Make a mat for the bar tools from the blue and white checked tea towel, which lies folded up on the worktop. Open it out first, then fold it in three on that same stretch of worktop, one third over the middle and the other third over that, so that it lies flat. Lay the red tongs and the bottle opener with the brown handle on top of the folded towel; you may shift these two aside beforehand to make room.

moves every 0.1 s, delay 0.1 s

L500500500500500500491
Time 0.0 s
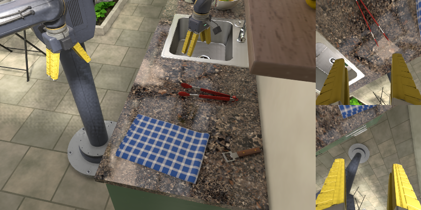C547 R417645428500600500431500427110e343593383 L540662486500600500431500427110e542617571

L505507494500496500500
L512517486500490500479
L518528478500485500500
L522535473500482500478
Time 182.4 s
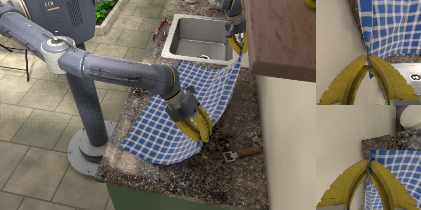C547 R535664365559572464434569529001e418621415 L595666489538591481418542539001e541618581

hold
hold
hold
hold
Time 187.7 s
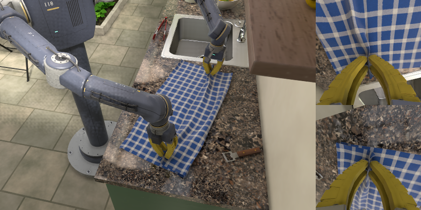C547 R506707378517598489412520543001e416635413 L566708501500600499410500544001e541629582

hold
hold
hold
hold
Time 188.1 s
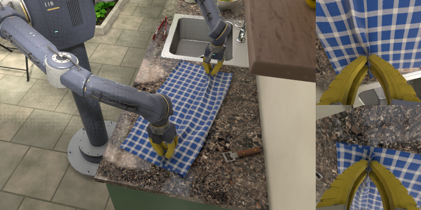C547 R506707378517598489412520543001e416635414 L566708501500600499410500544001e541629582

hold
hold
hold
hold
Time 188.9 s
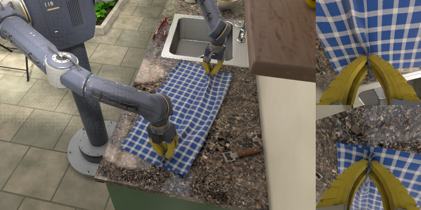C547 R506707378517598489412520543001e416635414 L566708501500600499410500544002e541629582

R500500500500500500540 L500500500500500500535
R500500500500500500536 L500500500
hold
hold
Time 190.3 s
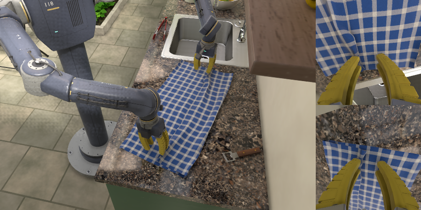C547 R494705383515598490412518544043e401630400 L554706507500600499410500544043e539627590

R462495517506500507500 L465494520
R462500517505500507500 L464500519
R464503517505500506497 L465503519
R468504516504500505500 L469504517
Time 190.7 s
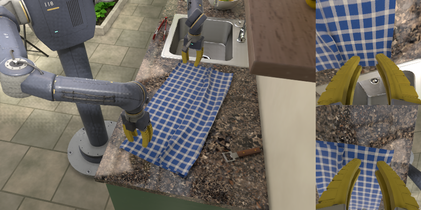C547 R477702390506600496411507544041e390625393 L539702516501600499410501544040e535626601

R473504513503500504500 L475503513501500501497
R485502507502500503500 L486502507
L495501503
hold
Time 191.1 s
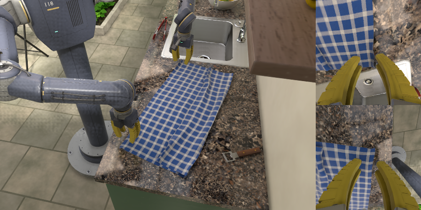C547 R466704396501600500410500544039e382625389 L528703521500600500410501544040e533626606

R500500500
hold
hold
hold
R500508499 L499508500
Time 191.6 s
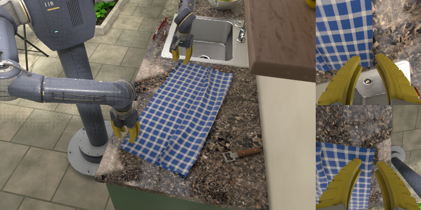C547 R466704396500600501410500544039e383625389 L528704521500600500410500544038e533626606

R500515499 L499516500
R500517499 L499517500
R501514499 L499514500
R500511499 L499510500
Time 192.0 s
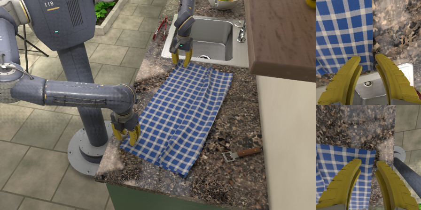C547 R466708395500600501410499544039e383628389 L528709521500600500410500544038e534628605

R500508500 L500507499
hold
hold
L499503500
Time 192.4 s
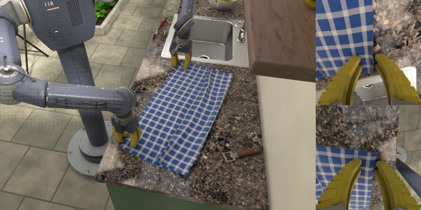C547 R467711395500600500410500544039e384630390 L528711521500600500410500544037e534628604

R499503500
R499503500501500501461 L499503501500500501461
hold
hold
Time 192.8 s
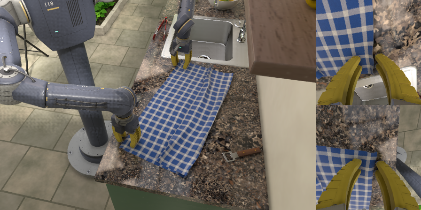C547 R467711395500600501410500544038e384630390 L528711521500600499410501544038e534628604

R500503500500500500500
L500503500
hold
hold
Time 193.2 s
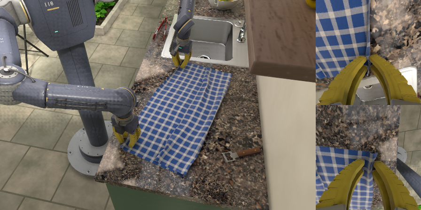C547 R467712395500600501410500544015e383630390 L528712521500600500410500544001e534629604

hold
hold
hold
hold
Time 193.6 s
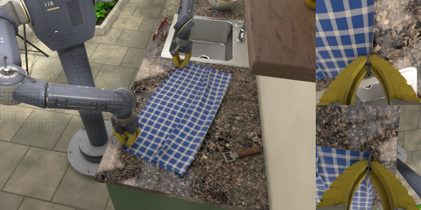C547 R467712395500600501410500544001e384630390 L528712521500600500410500544001e534629604

hold
hold
hold
hold
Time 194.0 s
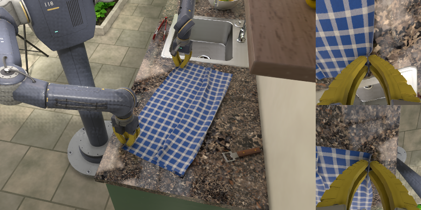C547 R467712395500600501410500544001e384630390 L528712521499600499410500544001e534629604

hold
hold
hold
hold
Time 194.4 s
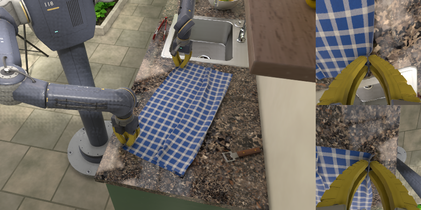C547 R467712395500600501410500544001e384630390 L528712521499600499410500544001e534629604

hold
hold
hold
hold
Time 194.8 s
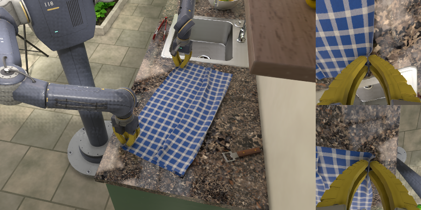C547 R467712395500600501410500544001e384630390 L528712521499600499410500544001e534629604

hold
hold
hold
R504493499 L504494497
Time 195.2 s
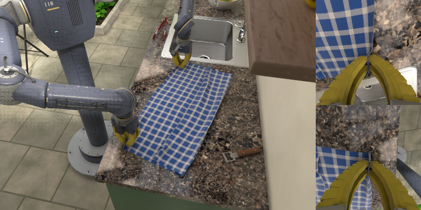C547 R467712395500600501410500544001e384630390 L528712521499600499410500544001e534629604

R510485497 L509486494e502493497
R515479494 L514479492
R516477493 L516476491
R517476492 L518476490
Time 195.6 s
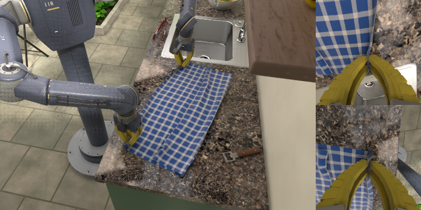C547 R470707394500600501410500544001e387627391 L531707519500600499410500544001e534626603

R520477491 L521478488
R523480490 L524479487
R525481489 L526480486
R526482487 L528482485
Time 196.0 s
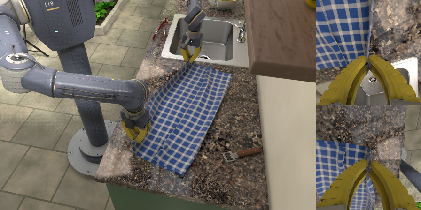C547 R479697390500600501410499544001e394621395 L540697514499600500410500544001e536624600

R528485486499500499500 L530485485
R529489485498500498500 L532489484
R530494485496500496500 L532493484
R531501484494500493500 L532500484
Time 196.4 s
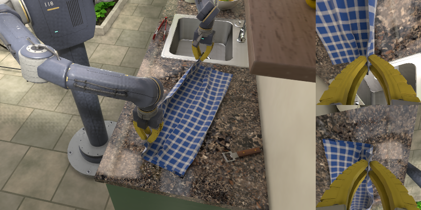C547 R491690384501600501410501544001e407620405 L553690508499600500410499544001e538623593

R531507484493500491500 L532507484
R529512484492500489500 L530512485
R528514486492500488500 L528514486e504503479
R524516488492500489500 L524515488e503503481
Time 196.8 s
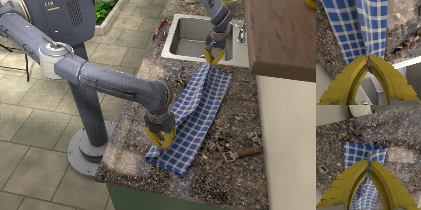C547 R504692378513599492411515544001e416624412 L567692501498600500410499544001e541624583

R521517490493500490500 L520516490
R516516491494500491500 L516515492
R512513493495500493500 L512512493
R507508496497500496500 L507508497
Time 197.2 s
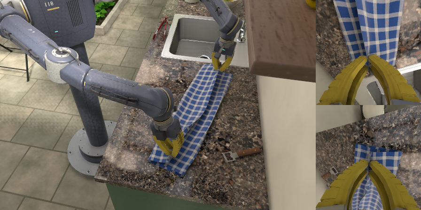C547 R512699373526595483414531541001e417631415 L576699497499600500410499544001e542626575

hold
hold
hold
hold
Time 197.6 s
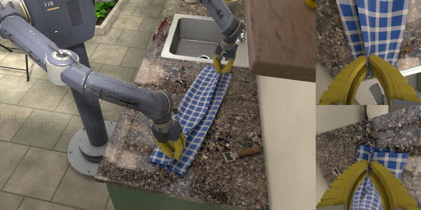C547 R514701373529594481415535541001e417633415 L578701496499600500410500544001e542627573

hold
hold
hold
hold
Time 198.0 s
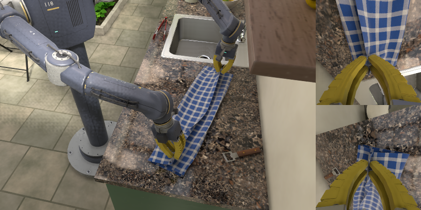C547 R514701373529594481415535540001e417633415 L577701496500600500410500544001e542627573

hold
L500500500
hold
hold
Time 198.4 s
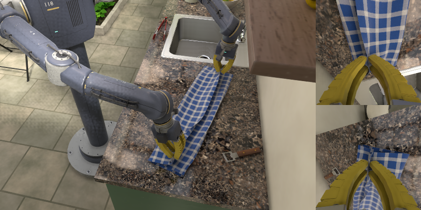C547 R514701373529594481415535541001e417633415 L577701496500600500410500544001e542627573

hold
R505502498499500497500 L504502498
R509504496497500495500 L508504496
R510506494496500494500 L510507495
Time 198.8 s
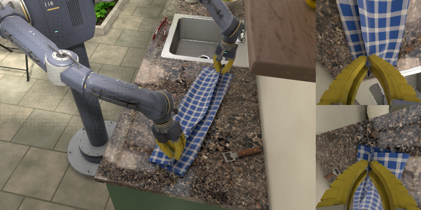C547 R515701372531593480416536540001e417633415 L578701496500600500410500543001e542627573

R511507494495500493500 L511508495
R510508495495501493500 L509510495
R508507496496500494500 L507511496
R506506497497500495500 L505509497
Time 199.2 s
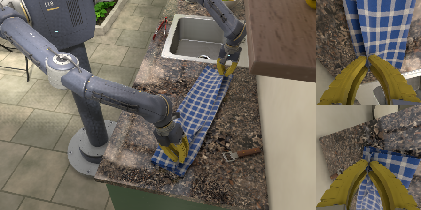C547 R519704370539588474420547538001e416637414 L582704494499600500410499544000e543629568

R504505498498500496500 L504507498
L502504499
R501500499
hold
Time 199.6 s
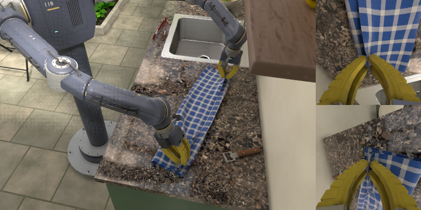C547 R521706369544585472423552537001e415639414 L584707493499600500410500544001e543631566

hold
hold
hold
hold
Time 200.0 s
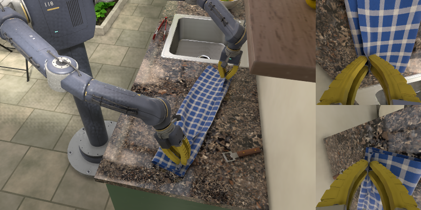C547 R521706369544585472423552536001e415639414 L584708493499600500410500544001e543631566

hold
hold
hold
hold
